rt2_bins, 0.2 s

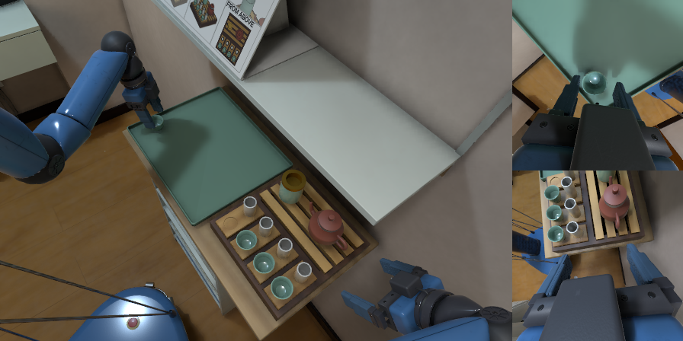R 619 -187 164, -10 64 -76, 99 16 0, 94. L 400 484 60, 14 -11 -98, -60 -80 0, 57. Base. Camera 326 -234 778, 29 48 -83, 89 -45 5

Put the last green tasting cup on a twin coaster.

0 128 128 128 128 128 128 0 129 131 124 128 128 128 99 128 128 128
